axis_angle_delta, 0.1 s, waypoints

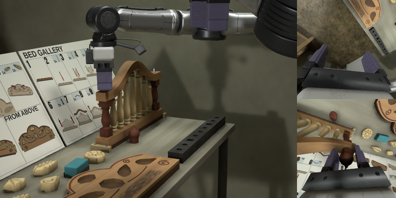R 611 -444 183, 0 0 -100, 12 99 0, 44. L 442 -77 364, 0 0 -100, 0 -100 0, 94. Base. Camera 729 793 419, -18 -96 -22, -98 19 -1

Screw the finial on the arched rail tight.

right position: 0.0 0.0 0.0; rotation: 0.06 0.02 1.00 0.2; gripper: 0.4
left position: 0.0 0.0 -0.1
base: 0.0 0.0 0.0
